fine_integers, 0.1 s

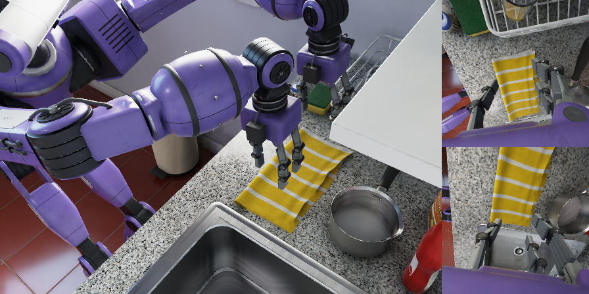R 631 174 135, 8 0 -100, 100 2 8, 62. L 626 382 136, 8 1 -100, 100 3 8, 80. Camera 919 -295 768, -47 51 -72, 78 62 -7
63111,17350,13512,21563,22035,952,6170,62589,38211,13560,21514,22091,984,7955

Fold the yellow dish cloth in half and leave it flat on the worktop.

62471,17324,14011,21619,22092,803,10161,61951,38185,14060,21570,22147,835,11946
